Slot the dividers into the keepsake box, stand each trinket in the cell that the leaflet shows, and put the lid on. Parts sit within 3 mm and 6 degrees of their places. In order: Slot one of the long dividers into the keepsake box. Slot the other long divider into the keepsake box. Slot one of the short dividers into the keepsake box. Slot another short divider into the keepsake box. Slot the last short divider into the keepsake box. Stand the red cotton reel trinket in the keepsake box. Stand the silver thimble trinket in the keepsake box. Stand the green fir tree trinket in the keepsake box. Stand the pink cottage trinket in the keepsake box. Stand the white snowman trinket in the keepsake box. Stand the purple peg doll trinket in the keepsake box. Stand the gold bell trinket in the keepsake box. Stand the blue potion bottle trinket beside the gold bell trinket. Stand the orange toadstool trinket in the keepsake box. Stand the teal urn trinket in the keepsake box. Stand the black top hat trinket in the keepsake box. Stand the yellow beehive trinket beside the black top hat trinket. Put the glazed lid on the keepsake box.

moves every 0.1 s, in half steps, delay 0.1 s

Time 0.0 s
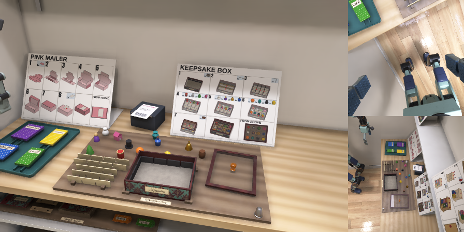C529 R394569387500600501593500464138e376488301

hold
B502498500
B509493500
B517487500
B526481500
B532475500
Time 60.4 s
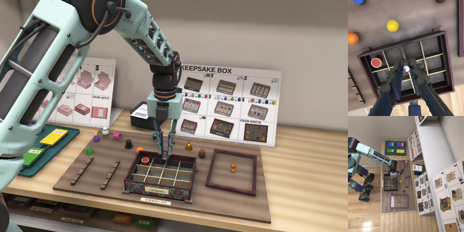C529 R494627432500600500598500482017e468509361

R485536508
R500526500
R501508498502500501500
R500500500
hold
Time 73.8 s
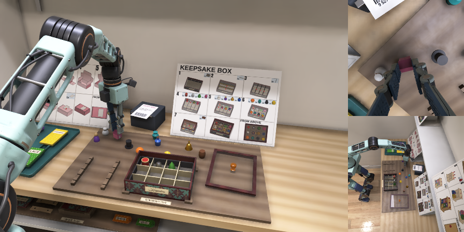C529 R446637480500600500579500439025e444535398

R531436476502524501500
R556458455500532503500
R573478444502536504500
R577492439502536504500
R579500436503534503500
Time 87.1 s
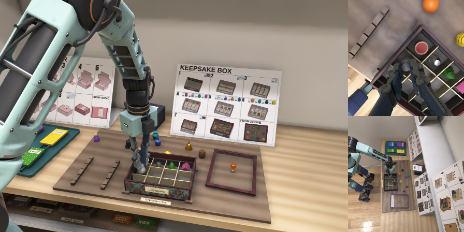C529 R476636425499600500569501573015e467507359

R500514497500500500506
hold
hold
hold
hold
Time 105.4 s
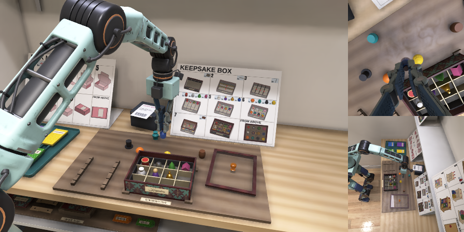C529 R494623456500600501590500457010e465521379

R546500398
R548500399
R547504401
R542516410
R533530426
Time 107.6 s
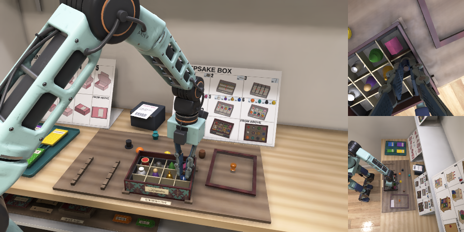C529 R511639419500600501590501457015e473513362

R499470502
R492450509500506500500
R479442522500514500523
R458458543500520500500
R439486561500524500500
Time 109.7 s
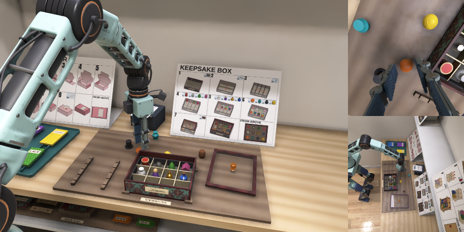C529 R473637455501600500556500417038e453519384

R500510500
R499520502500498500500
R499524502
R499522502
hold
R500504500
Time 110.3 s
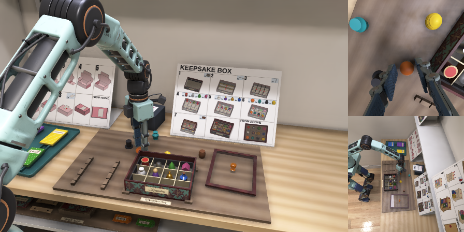C529 R473642456501600500557500418038e454521386

hold
R500500500500500500484
hold
hold
hold
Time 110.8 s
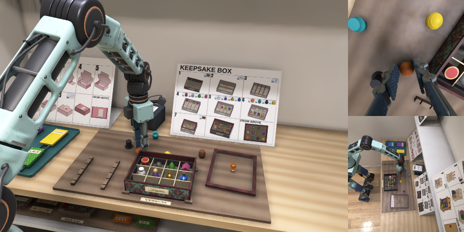C529 R473642456501600500557500418028e454522386

hold
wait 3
R500484500
R500464500
R498440499
R499426492
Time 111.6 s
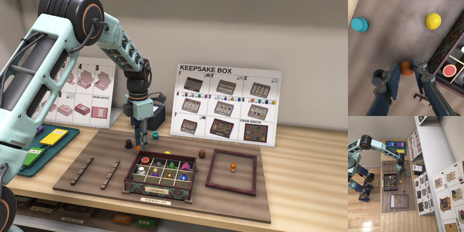C529 R473638456501600501557500418027e453520385

R504436461
R506460427
R509482406
R508494397
R508500394
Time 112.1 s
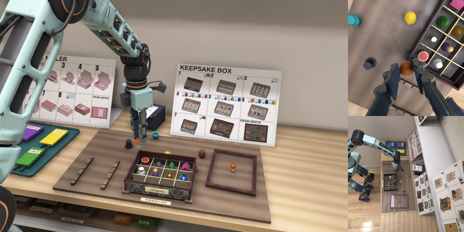C529 R474625442501600501557501418027e451507372

R507502399
R506512403
R506522419499502502500
R504534451e513498487
R501536483
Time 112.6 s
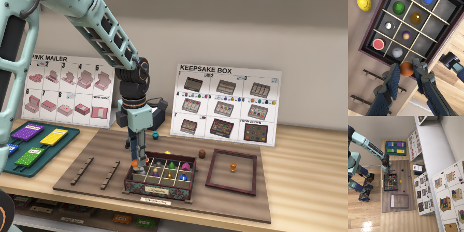C529 R475627416500600501557501418027e448498357

R500526500
R499508502
hold
hold
R500504500500498500500
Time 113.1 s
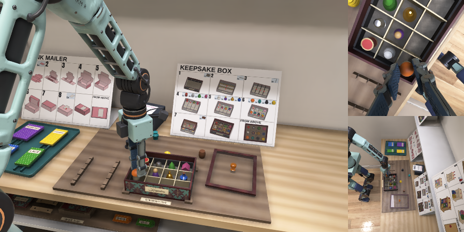C529 R475633414500600501556500417027e451499358

R503510500
R503518500
R500524500
R498526499
R500522500500500500515
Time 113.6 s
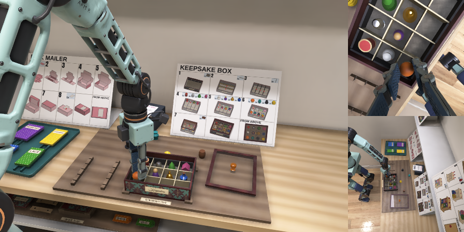C529 R476636414500600501557500418027e452500360

R500510500500500500506
hold
R500500500
hold
hold
hold
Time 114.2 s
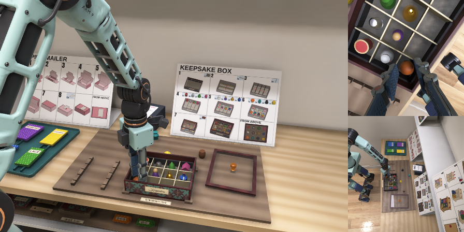C529 R476639414500600500557500418033e453502362

R500484500
R500466503
R501448514
R504442532500500500494
R507460563
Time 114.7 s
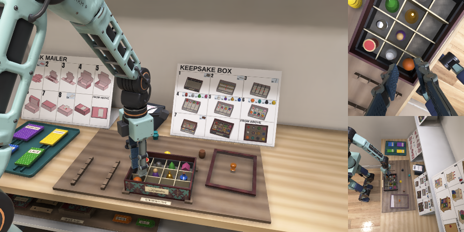C529 R476631416500600501557500418033e451499359

R511486590
R512502601
R513502602
R515502601
R515502604
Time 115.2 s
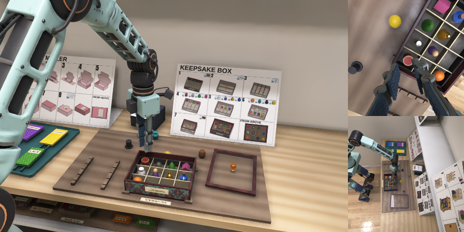C529 R479627440500600500557500418027e453507370

R513502602
R512500601
R511500603
R512502601
R513512594
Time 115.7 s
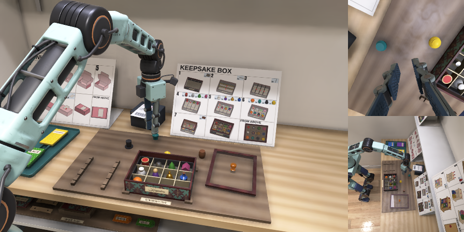C529 R482627468500600499557500418027e456526388

R511524580
R506536549
R502538520
R502522504
hold
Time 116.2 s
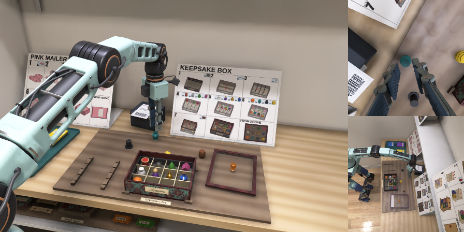C529 R484635482500600500557500418027e457548400

R502500501
hold
R500502500500502500500
R498510499
R498520499
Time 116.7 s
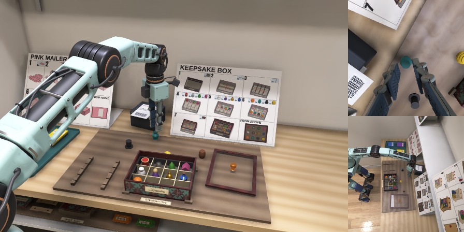C529 R484635482500600501556500417027e457548400

R499526502
R500526503
R500514500
hold
R500500500
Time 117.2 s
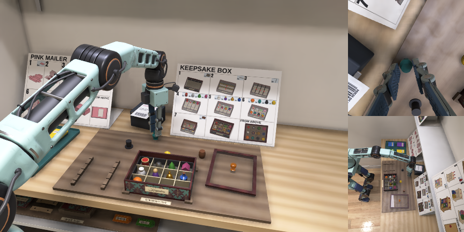C529 R484641482500600500556500417027e457550401

R502500501500500500485
hold
hold
hold
hold
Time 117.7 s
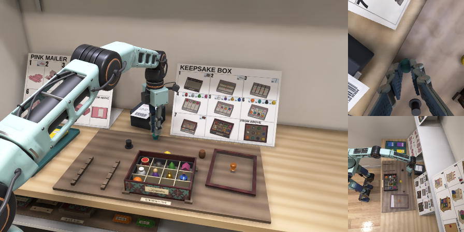C529 R484641482500600500556500417017e457550401

hold
R498484499
R498462499
R498430496500494500500
R500416487500490500500
R502434454500486500500
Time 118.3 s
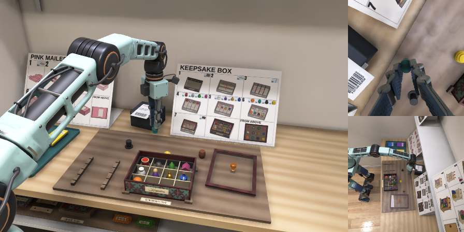C529 R484630481500600501559500419017e457546399

R503466422500482500500e513398438
R504488399499480502500
R503494390499478502500
R501500386499478502500
R502500382497478500500
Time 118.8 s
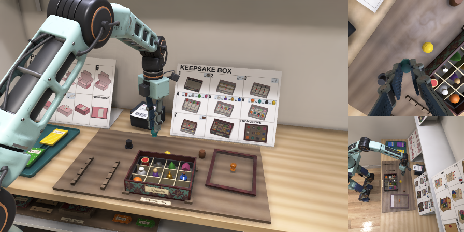C529 R485623458500600502572501431017e458521383

R504502383496478502500
R503502388496478502500
R504502389497480500500
R504502386497480500500
R505512392499480502500
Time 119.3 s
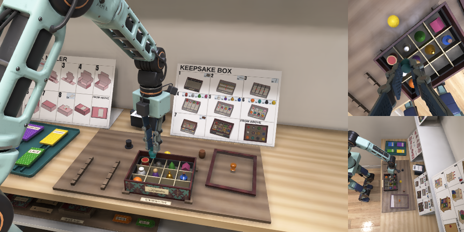C529 R486624427500600501585500447017e457504362

R503528409499480502500
R502540444497488500500
R501544480
R498532499
hold
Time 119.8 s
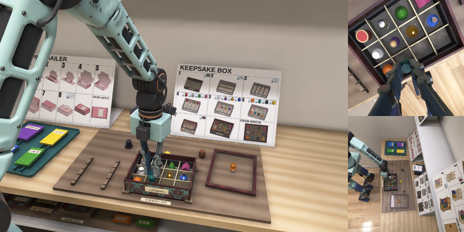C529 R486632411500600500590500457017e457500354

hold
hold
R502514501500498500500
R500526503
R500530503
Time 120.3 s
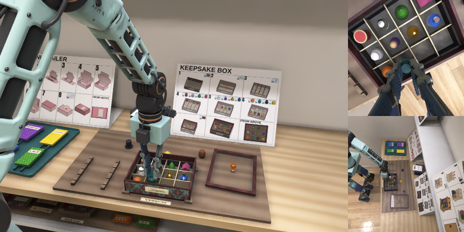C529 R486635411500600500590500457017e458501356

R499524502500500500515
R499514502500500500506
hold
hold
hold
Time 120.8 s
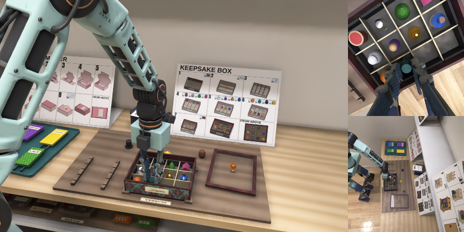C529 R486639412500600500590500457023e460503359

hold
R498482499
R497464503
R490446518
R481444539500500500507
R469464565
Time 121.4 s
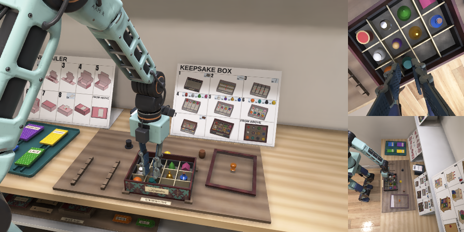C529 R485632413500600500590500457023e457501356

R459488586e501520540
R455502598
R453502599
R453502599
R453502599
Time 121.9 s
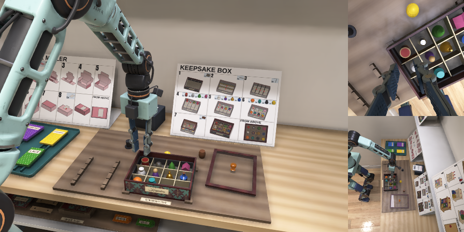C529 R475627435500600500590500457030e455506367

R455500598
R455500595
R458512590
R464528577503502500500
R480540546
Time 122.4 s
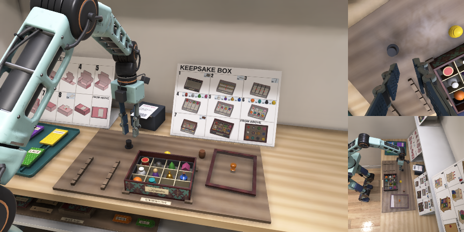C529 R462628461500600499590500457030e452519384

R493542515
R502526501
hold
R501500498
hold
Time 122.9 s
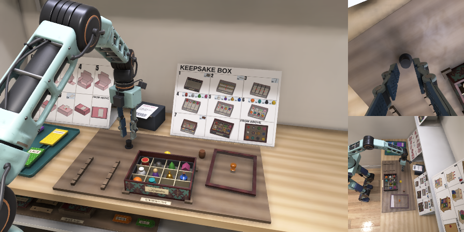C529 R460636467500600500590500457030e451525390

R500502500
R500510500500498500500
R499520502
R497526500
R499524502
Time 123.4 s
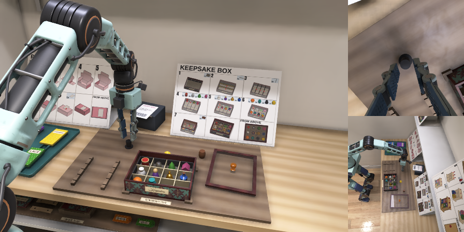C529 R460638467500600500590500457030e451526390

R500514500
R500506500
hold
R500500500500500500484
hold
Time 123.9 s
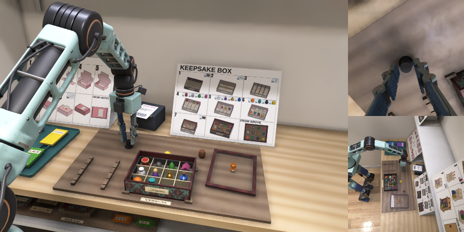C529 R459641467500600501590500457030e451527391

hold
hold
hold
hold
R500484500
R500462500
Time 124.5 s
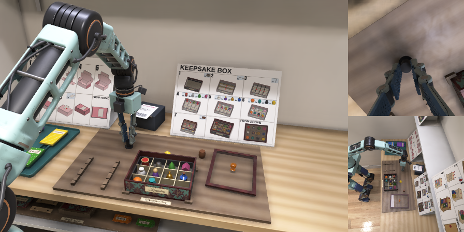C529 R459641467500600501590500457021e451527391

R501434496500498500500
R507420488500494500500
R526434459500492500500
R545462431499490502500
R556486414499490502500
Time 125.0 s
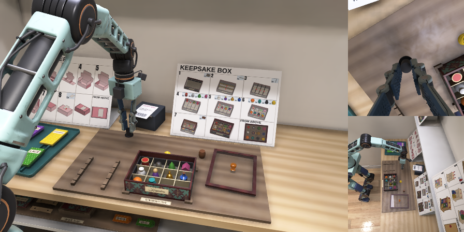C529 R462626464501600501592500461021e451518384

R560496409499490502500
R560500407497490500500
R560500407498490499500
R561502405498490499500
R561500405497490500500e522474443
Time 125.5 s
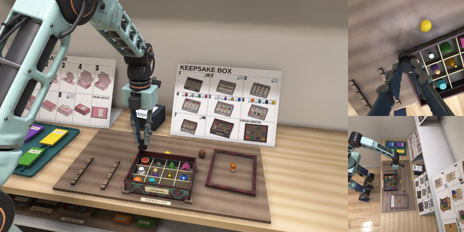C529 R478624439500600501595501470021e456507367

R561500408497488500500
R560504412500488500500
R556514417500490500500
R549524426498492499500
R529536456
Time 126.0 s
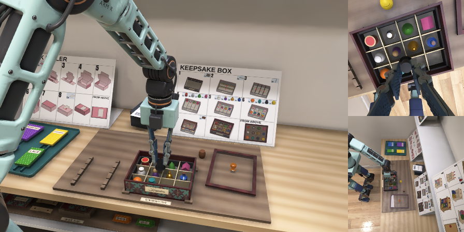C529 R494625415500600502598501480021e461501353

R510540485
R500526500
R499508502500500500500
hold
R502500501
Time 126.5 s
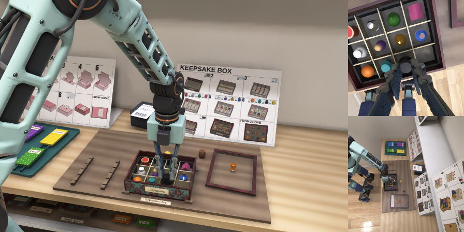C529 R497633409500600500598500482021e464503353

R502504501
R500516500
R500528500500498500500
R499534502
R499530502500500500515
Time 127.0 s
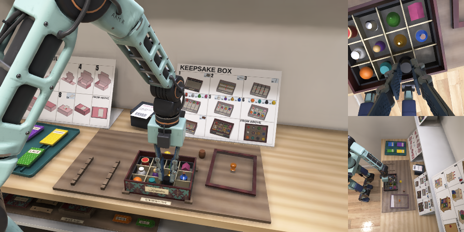C529 R497636409500600501598500482021e466504354

R498518499500500500505
hold
R500502500
hold
hold
R500488500
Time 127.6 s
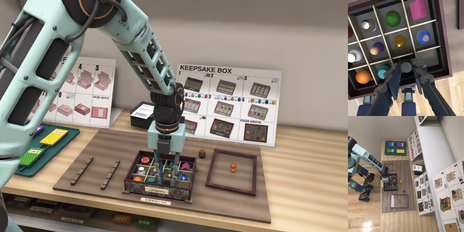C529 R497640409499600501598501482025e467506356

R500468503
R501444511500496500500
R499434526500492500505
R498454558500488500500
R498484590500486500500
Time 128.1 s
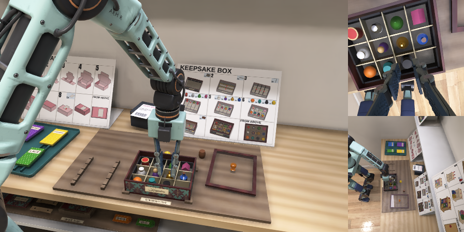C529 R497629412500600501599500485026e464502353

R498502605500484500500
R496504604500484500500
R496502604500484500500
R498506600501486498500
R499524585501486498500
